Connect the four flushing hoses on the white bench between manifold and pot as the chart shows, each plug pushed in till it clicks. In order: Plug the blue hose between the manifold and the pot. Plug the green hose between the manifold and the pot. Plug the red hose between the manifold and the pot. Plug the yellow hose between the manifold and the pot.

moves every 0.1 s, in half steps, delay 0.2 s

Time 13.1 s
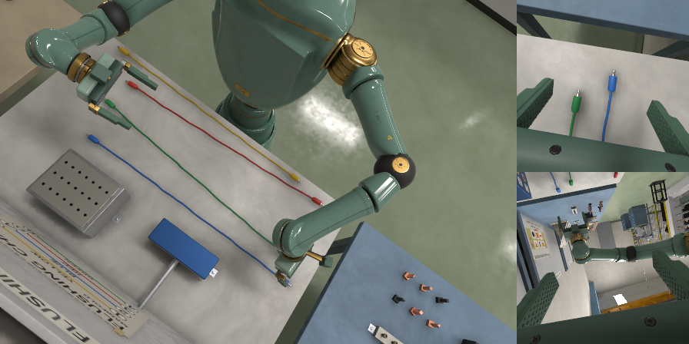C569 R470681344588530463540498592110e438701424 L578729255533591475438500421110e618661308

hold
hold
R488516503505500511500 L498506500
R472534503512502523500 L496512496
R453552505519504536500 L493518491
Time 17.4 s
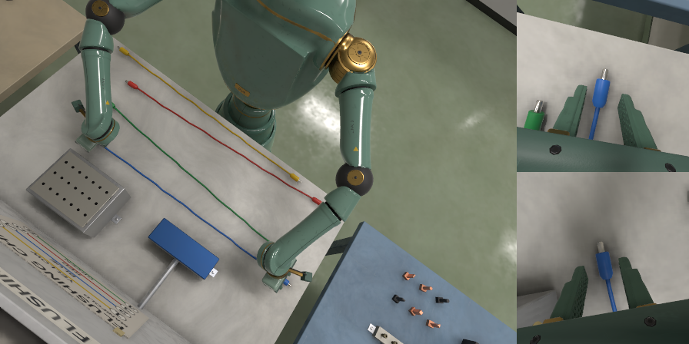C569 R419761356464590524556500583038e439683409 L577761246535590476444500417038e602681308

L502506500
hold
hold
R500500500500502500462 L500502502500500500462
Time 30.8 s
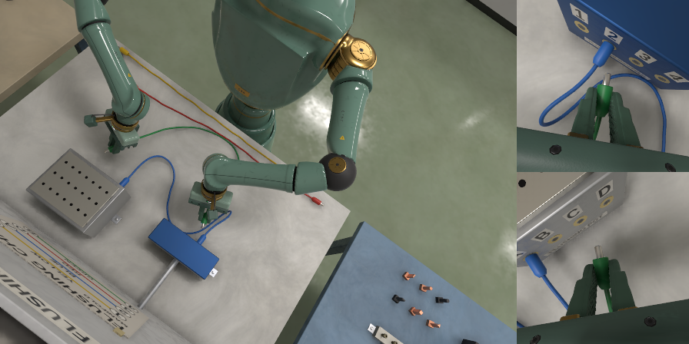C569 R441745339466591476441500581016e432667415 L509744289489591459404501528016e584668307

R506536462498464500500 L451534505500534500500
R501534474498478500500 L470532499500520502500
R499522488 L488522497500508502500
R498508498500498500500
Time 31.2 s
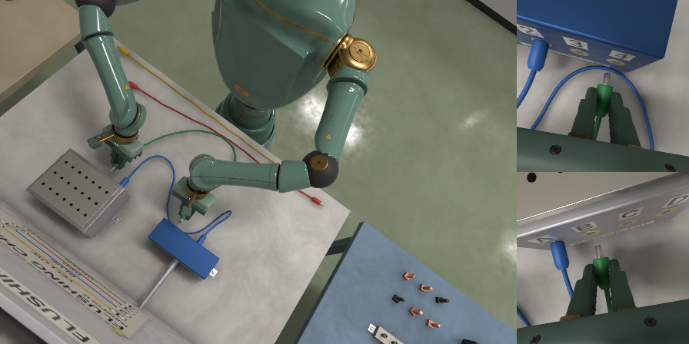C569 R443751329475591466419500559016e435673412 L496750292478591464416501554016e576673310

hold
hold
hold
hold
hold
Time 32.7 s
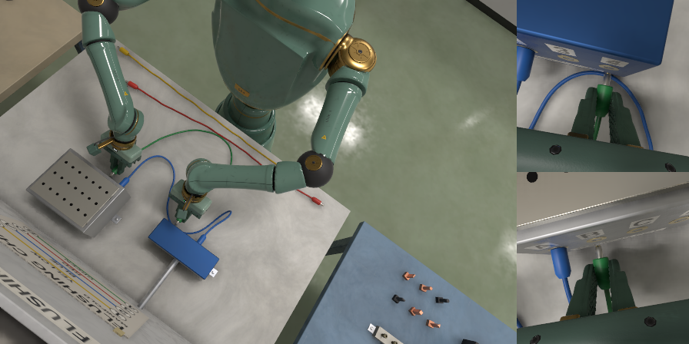C569 R442754327476591466418500557016e436676410 L494753290477591465417500555016e574675311

R493498489 L493500489
R491500487 L491500485
R489500485 L489498485
R488500481 L486500481
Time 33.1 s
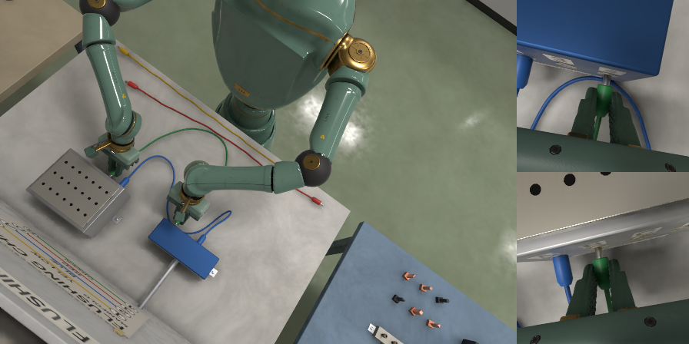C569 R441754325476591466418500557016e437676409 L493753289477591465417500555016e572676311

R486500479 L484500478
R486500479 L484500480
L486500481
L488500483
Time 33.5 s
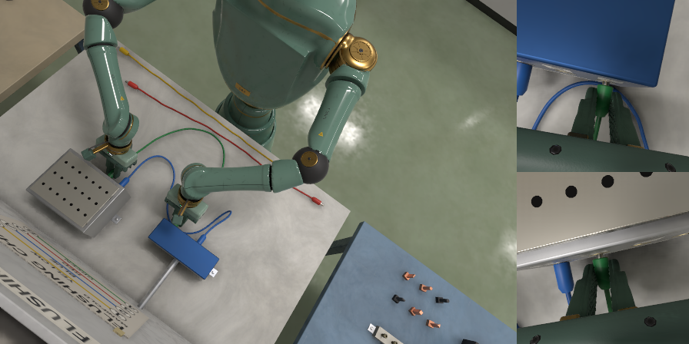C569 R440754324477592467418500557016e438677407 L492752287478591466416500555016e570676312

R498500496 L496500496
R506500505 L503500506
R505500507 L505500509
hold
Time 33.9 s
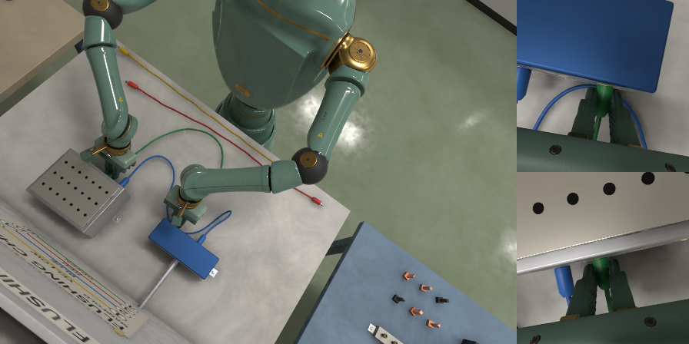C569 R439754323476591466418500557016e439677407 L491753286477591465417500555016e570676312

hold
R502496502500500500500 L502496502500500500500 B500500500
hold
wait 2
R502498502 L502498502
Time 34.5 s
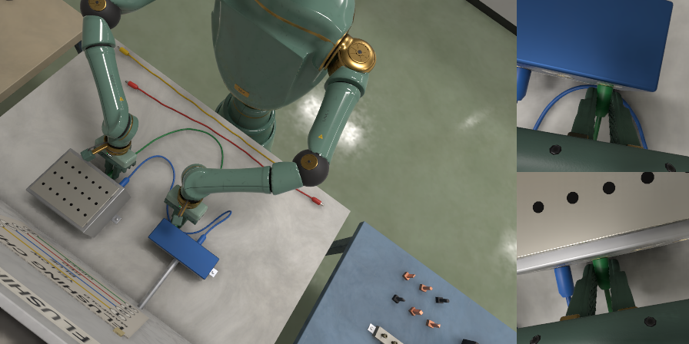C569 R439754323476591465418500557016e438676407 L491753286476590464417500555016e571676312

hold
hold
hold
R502498502500500500523 L502498502500500500523
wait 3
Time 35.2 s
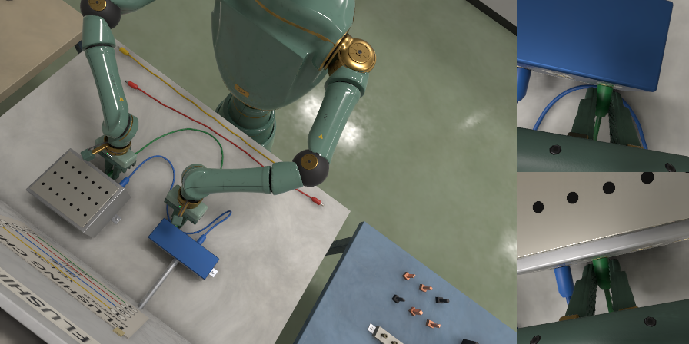C569 R439754323476591465418500557030e438676407 L491753286476590464417500555021e571676312

hold
R503488510500502500500 L511486507500498500500
R509470527500504500500 L530468519502492500500
R514458544500514500500 L558456526502480500500
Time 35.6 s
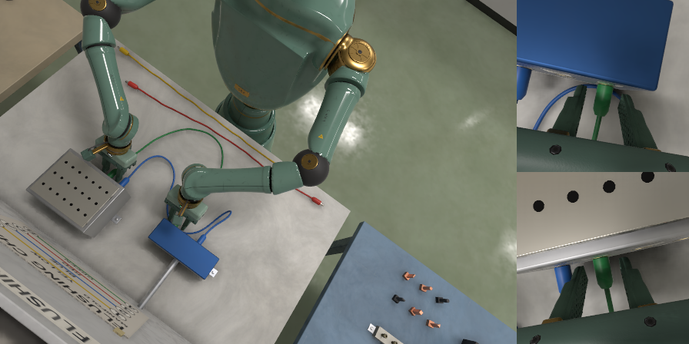C569 R439754323476591466418500557039e438676407 L491752287476590464417500555039e571676312

R510460557500528498500 L582458528502464500500
R507468571502538498500 L604466526500452500500
R504474581502542498500 L620474528502450500500
R505480591502544500500 L630482529502452498500
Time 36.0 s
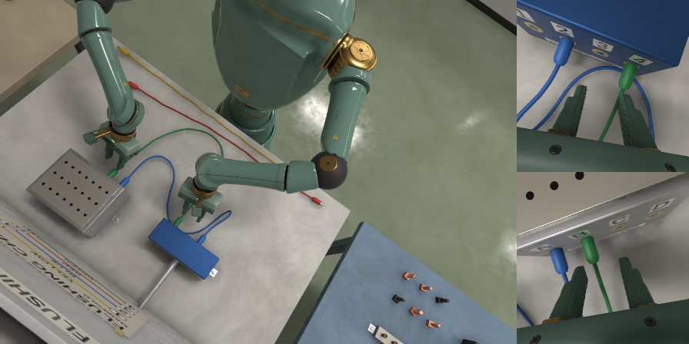C569 R441746333472591469427501568039e434671412 L505744292483591461408499539039e580669308

R504484601502544500500 L634488529502454498500
R504490605500542500500 L632494529502458498500
R503496609500542500500 L632498529502458498500
R503504611502542498500 L634502527502458498500
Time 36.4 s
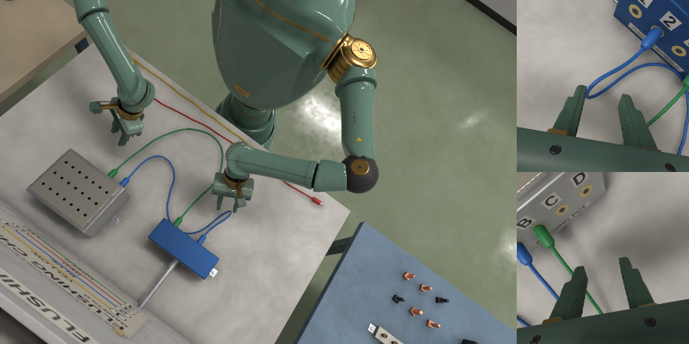C569 R442742352464591479451501587039e429666421 L531741297496591459400499507039e596664306

R503506611502544498500 L634504527502460500500
R501510611502544500500 L632508527502460500500
R501514611502544500500 L632512529500458498500
R502520605502542498500 L632514529500458498500
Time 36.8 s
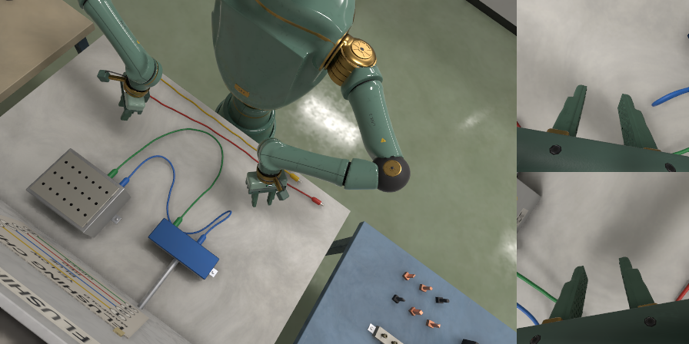C569 R443742374460591490479502598039e425665432 L558741303507591460402498479039e616663307

R502522599502542498500 L632518529502456498500
R503526589502544500500 L628524527502452498500
R502528579502544500500 L622530526502448498500
R502530564502542498500 L606532523502448498500
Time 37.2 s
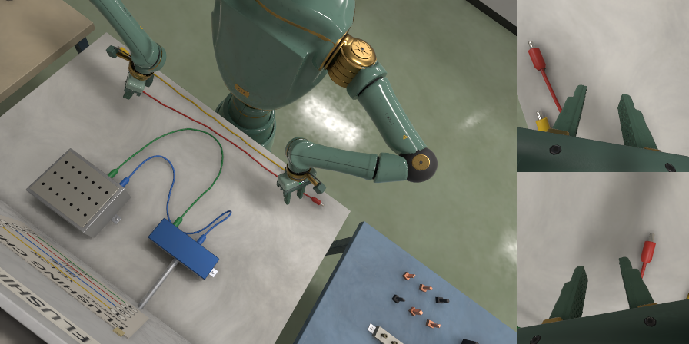C569 R444746395460592503509501600039e423667443 L585744308519592465413499450039e637666315

R501532550502542498500 L584534520502448500500
R501530534502538500500 L557532516500454500500
R500524518500530500500 L531528509500464498500
R501514506500518500500 L512516503500478498500
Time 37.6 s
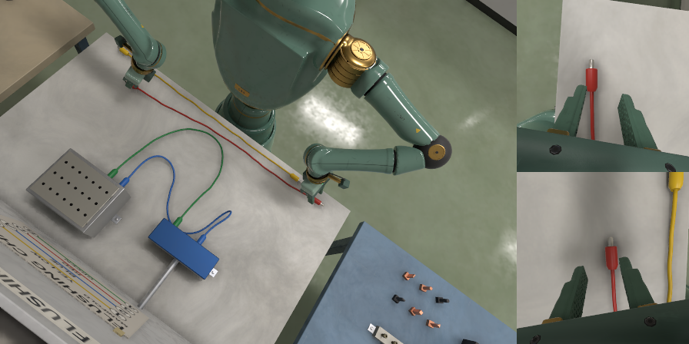C569 R444753408463592516539500592039e423672450 L605751313530592475437500422039e653669326

L504506500
hold
hold
R500502502 L500502500
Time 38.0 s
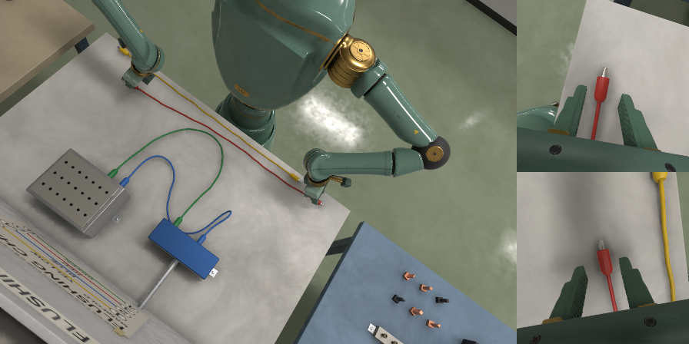C569 R444755409465591520549500587039e423674449 L608754313534592480448500414039e653670326

R498510502 L502512498500498500500
R498522504500498500500 L504522498500496500500
R495532506 L508532497502496502500
R491538507498498500500 L510538497502496502500
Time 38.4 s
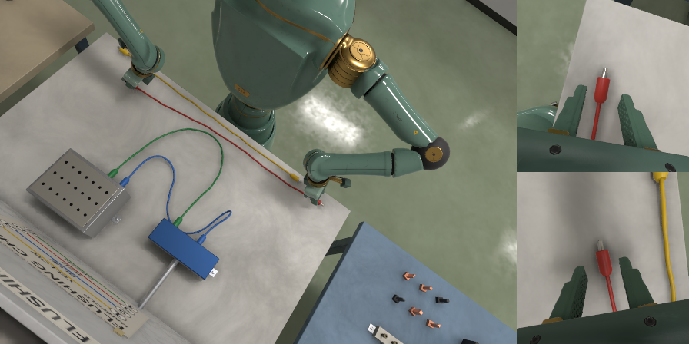C569 R444757410465591520549500587039e423675450 L608756313534592480449500414039e652670326

R491534505 L510536497
R494524503 L506526497
R496512502 L502512498
R500504502
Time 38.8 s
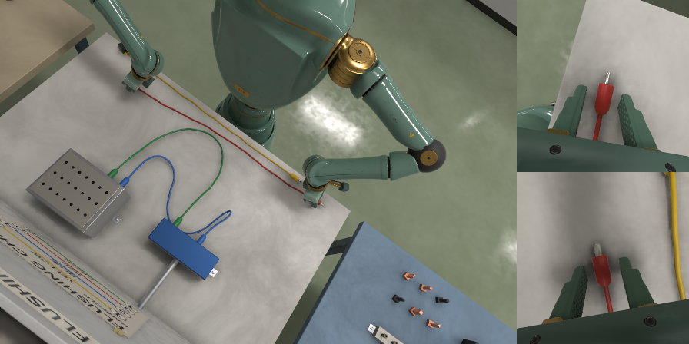C569 R443764411464592519548500588039e423678450 L610763312534592481451500413039e651672325

hold
R500500500500500500462 L500502500500500500462
hold
hold
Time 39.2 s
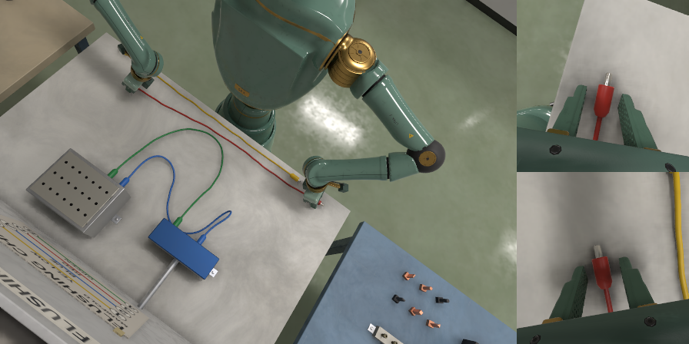C569 R442765411464592519548501588038e423679450 L610764312534592481451500413038e650672325

R500500500
hold
hold
R491482485500496500500 L486484483500504500500
R483464468500488500500 L469466467500512500500
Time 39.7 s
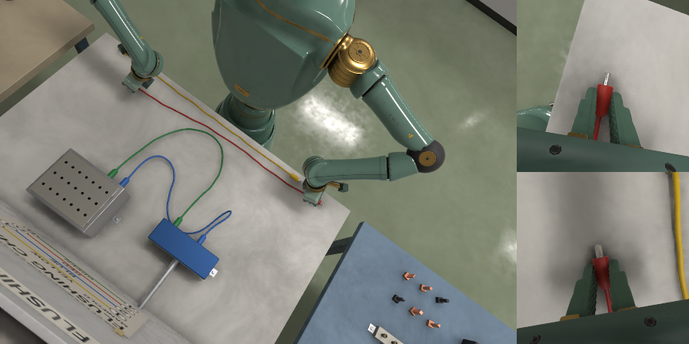C569 R442765411465592519548500588016e423679450 L610764312534592481451500413016e650672324

R475450451500476500500 L446450455500526500500
R472448441500464500500 L426446451498540498500
R472448433500458500500 L410448451498548498500e448478461
R475452427500458500500 L398452456500550500500e436474458
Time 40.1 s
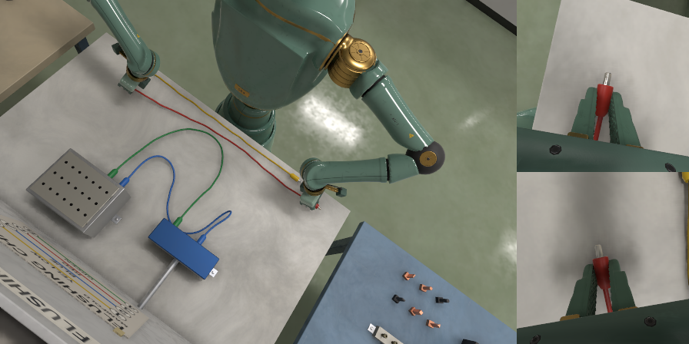C569 R439759405463592515540500592016e423675449 L604758306532592478443500418016e648671323

R479458424500458500500 L389458461500548500500
R481466424500458500500 L387464469500546500500
R481470424500456500500 L384470475500546500500
R484474422500456500500 L380474476500546502500
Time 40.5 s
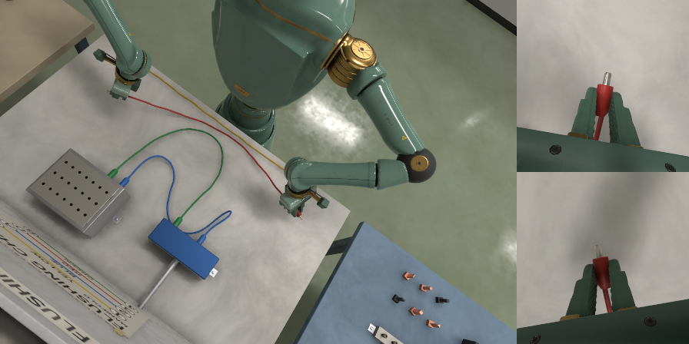C569 R434749390461592504510500599016e423668445 L583748297523592468418501442016e635666314

R488480422498458500500 L379482480500546502500
R489486425498458500500 L377486484500546502500
R489492425498458500500 L375492486500548500500
R489496429500458500500 L377496488500548500500
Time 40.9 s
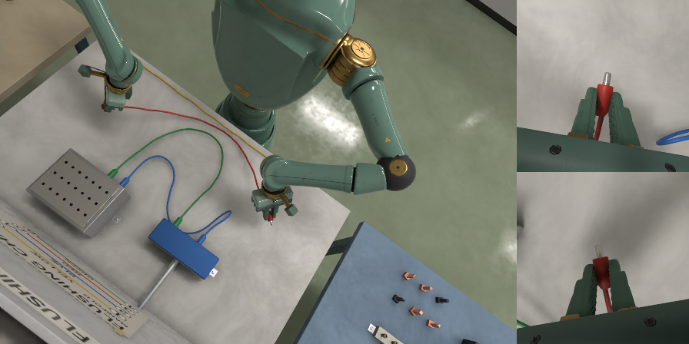C569 R430744374461592492479500598016e423665439 L558743292511592463404501472016e617663308

R491502431500456500500 L381502488500548502500
R492508435498456500500 L388508491500548502500
R494514439498456500500 L396514492500550502500
R493520447498458500500 L406518491498550502500
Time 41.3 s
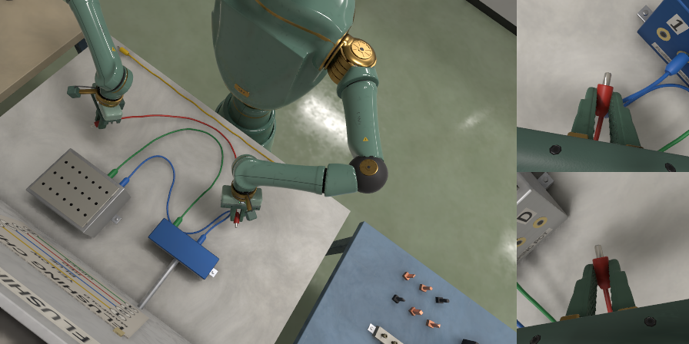C569 R428744358466592481450499587016e425665432 L532742290499592461400501506016e599663306

R495524451498458500500 L421524490498550502500
R494530459500460500500 L435532492500546500500
R493532469500472500500 L453534489500534500500
R494534479498484500500 L471534489500520502500
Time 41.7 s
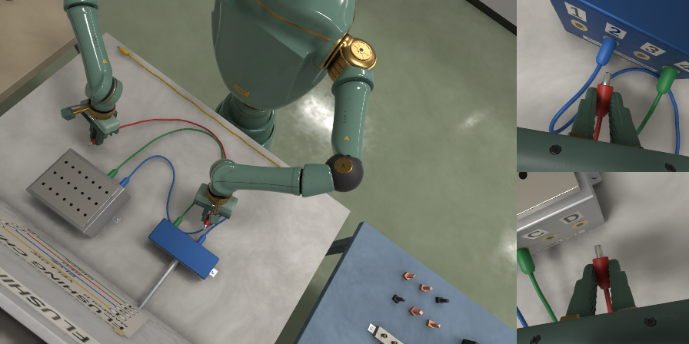C569 R426748346474592471426500567016e426668428 L512746288485592464409501541016e587667307

R497522490 L489522493
L498508498
hold
hold
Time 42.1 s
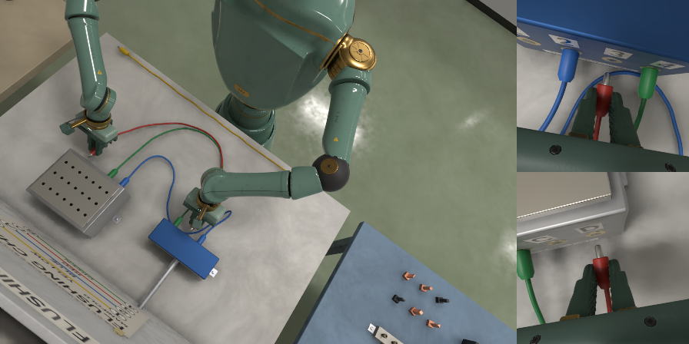C569 R425754341478592467417500556016e428673424 L505753286478592467417500556016e582672308

hold
hold
R496500496 L495498493
R491500489 L489498487
R491500487 L489500485
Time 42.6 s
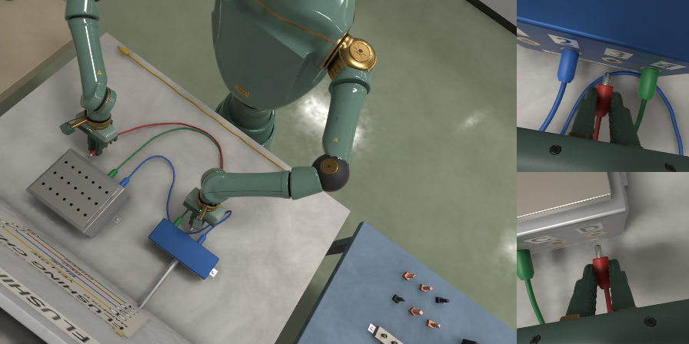C569 R425754341478592467417500556016e428673424 L505753286478592467417500555016e582672308

R493498489 L491500487
R493498489 L491498489
R491498487 L491496487
R489500485 L490500483
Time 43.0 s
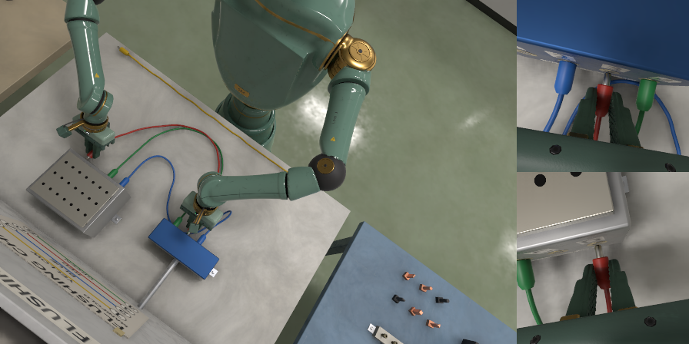C569 R423754339478592467417500556016e429673423 L503753283478592467417500555016e580673309

R486500481 L488500479
R486500479 L486500479
R486500479 L486500477
R486500479 L486500477
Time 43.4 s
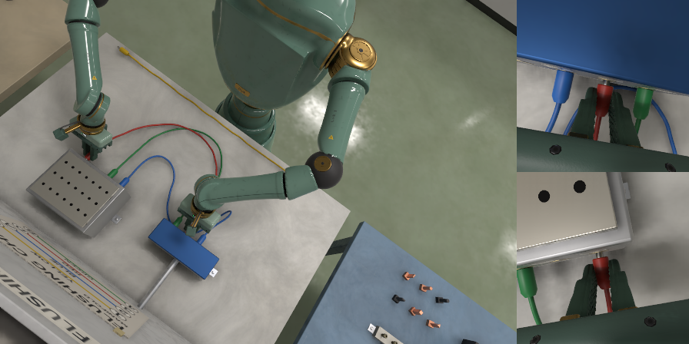C569 R421754337479592468417501556016e430674420 L501753281478592468417500555016e578673309

R488500483 L488500481
R498500498 L498500496
R504500504 L504500502
R505500507 L506500505
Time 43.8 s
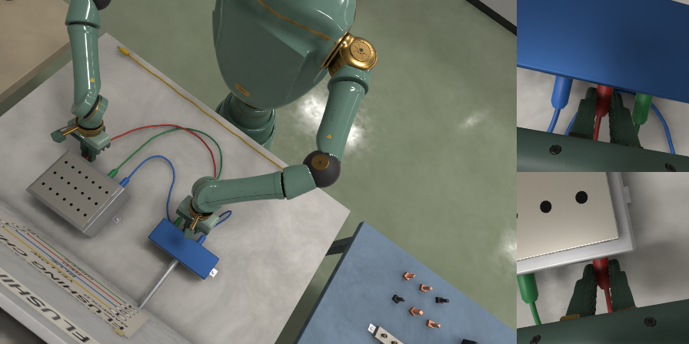C569 R421754336479592468417500556016e431674419 L500753280479593468417500555016e577673310

L504500504
hold
hold
R502498502500500500500 B500500500
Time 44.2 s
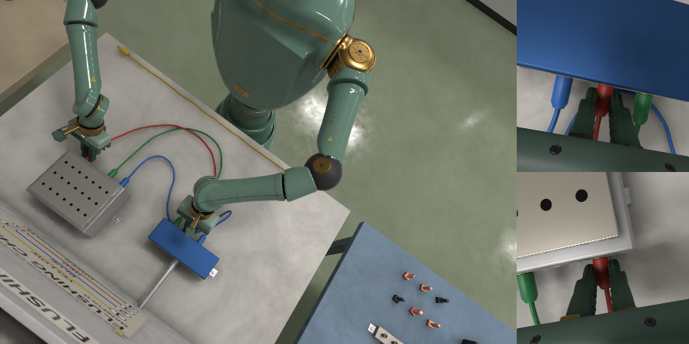C569 R421754336478592467417500556016e430674420 L500753280478592467417500556016e578673309

hold
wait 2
R502498502500500500523 L504500504500500498523
hold
hold
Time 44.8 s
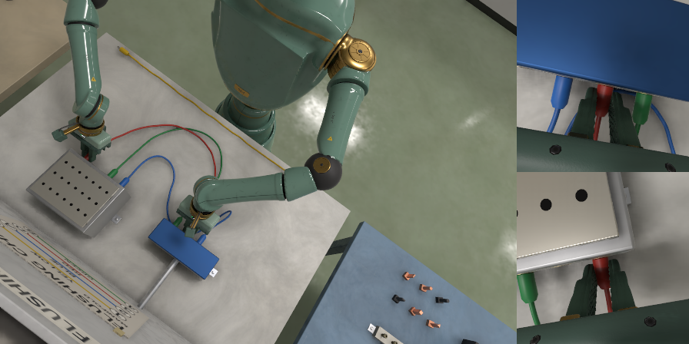C569 R421754336478592467417500556016e430674420 L500753280478592467417500555016e578673309

hold
R501492506 L506492505500498500500
R508472525502504500500 L517472514500496500500
R512458545502516500500 L534458523500486500500
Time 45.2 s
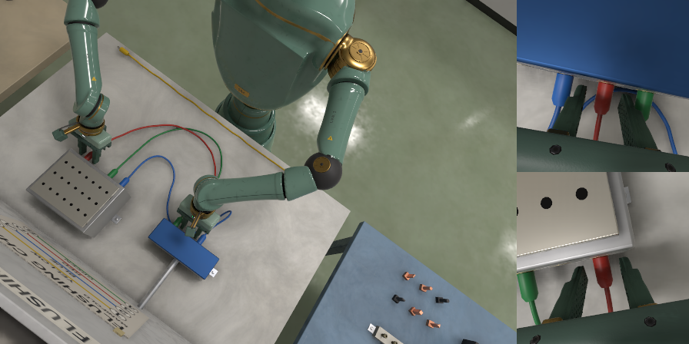C569 R421754336478592467417500556039e430674420 L501753281479592467417501555039e578673309

R508454565500532500500 L553456531500470500500
R504462581500546500500 L569464537500458500500
R503472597502552498500 L580470542500452500500
R501478609502552498500 L592478545502450500500
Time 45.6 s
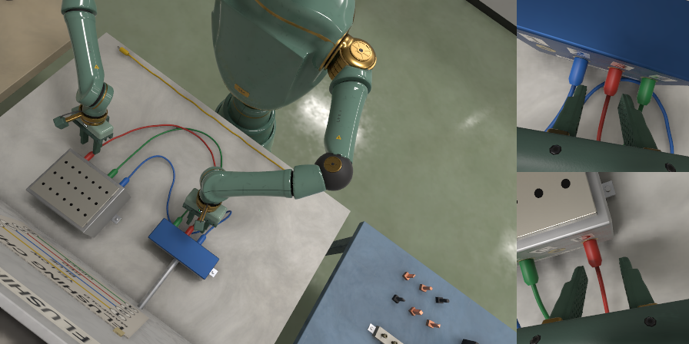C569 R422747344474592470424500565039e427668427 L507746285482592465411501546039e583667307

R500484621500552500500 L602484550502450500500
R500492627502552500500 L607492553500450500500
R499498633502552500500 L611498555500450500500
R497504634502554500500 L613504555500450500500
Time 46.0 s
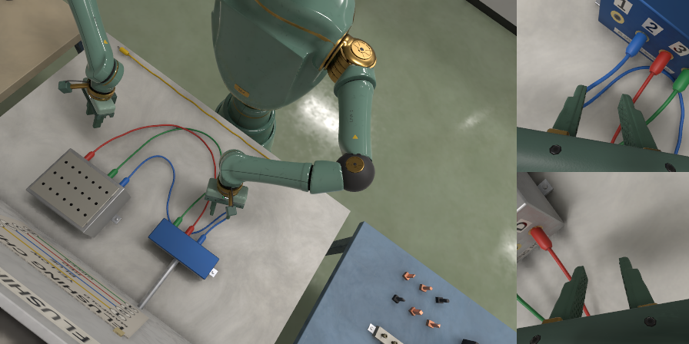C569 R423742366466592481452501588039e423664441 L525741294494592461401500514039e594661306

R497508630502554500500 L611510553500452498500
R497514628502554500500 L609514553502450498500
R498518622502552500500 L604520550502450498500
R499524614502552500500 L596524546500450500500
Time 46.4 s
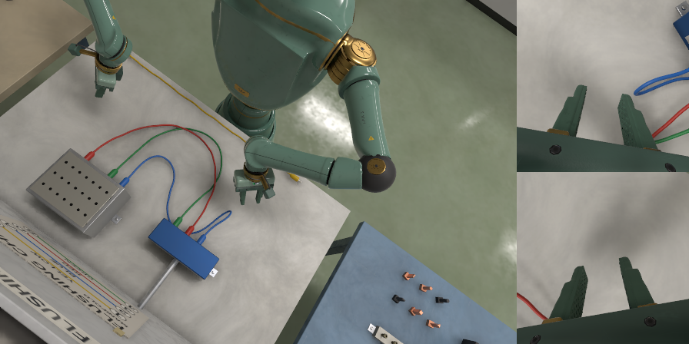C569 R423742393461592495488500599039e422664459 L548741305508592461402499479039e606661306

R498528602502552500500 L588528543500452500500
R499530588500552500500 L575530537502452498500
R501534570500552500500 L559534530502452498500
R501534550502548500500 L542534520500454498500
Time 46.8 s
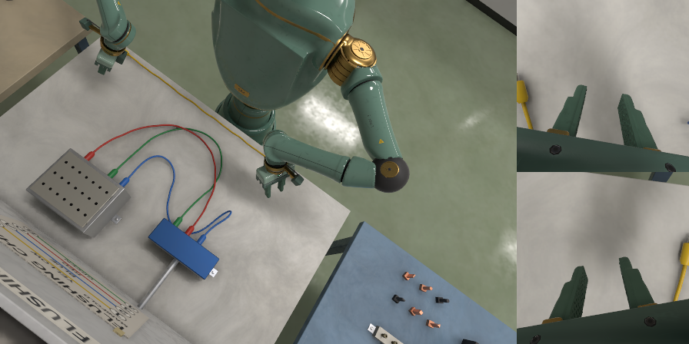C569 R422747416462592510525500597039e425667474 L568746314520592466415499447039e617665307

R501528528502538500500 L523528512500464500500
R501518512500526500500 L511520507500476500500
L504510502500488500500
R500502502 L502502502
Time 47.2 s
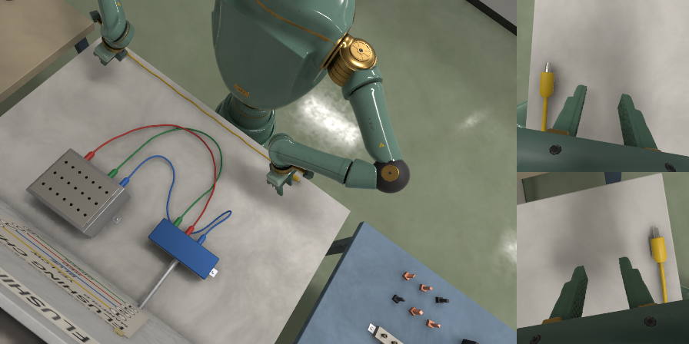C569 R423754427467592522555500583039e426670477 L577753319530592475436500423039e621671309

R500500500500500500500
hold
B497500500
B486500500
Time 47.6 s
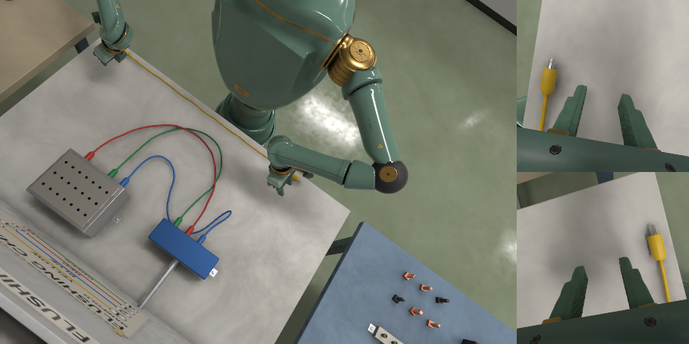C569 R423755428468592524560500580039e426670477 L578754319532592477440500420039e621672309

B471500500
B461500500
B460500500
B469500500
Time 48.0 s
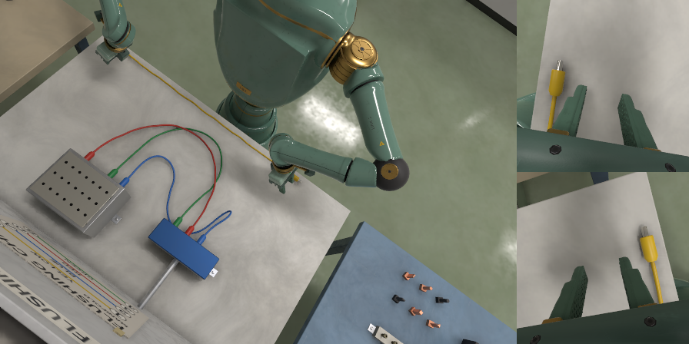C569 R425755432468592524560499580039e429670481 L581755323532592477440501420039e624672313

B484500500
hold
hold
hold
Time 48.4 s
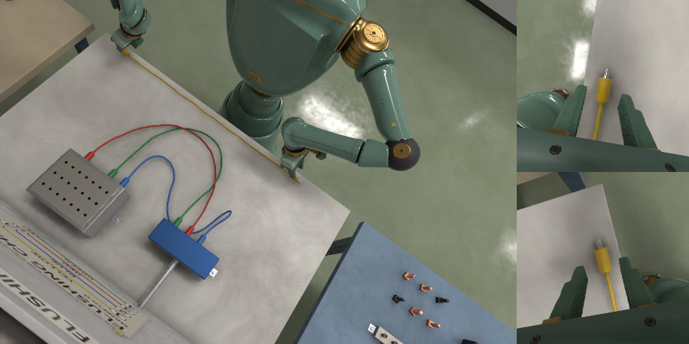C569 R434755444468592523560500580039e436670492 L589754335531592476440500420039e631672324

hold
R502498502
hold
hold
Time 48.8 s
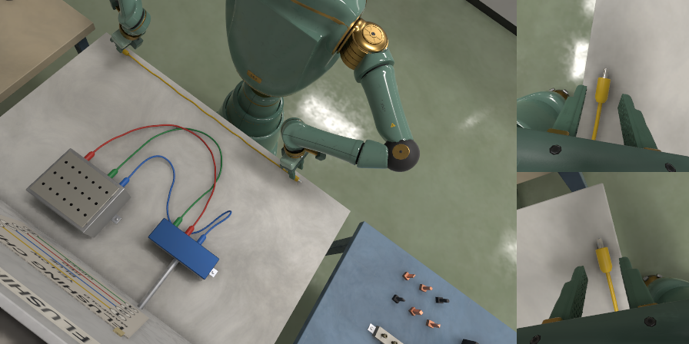C569 R433755443468592524560500580039e437670492 L589754335532592477440500420039e631672324

hold
hold
R498510504500498500500 L502510498500496500500
R495524506500496500500 L504524496500494500500
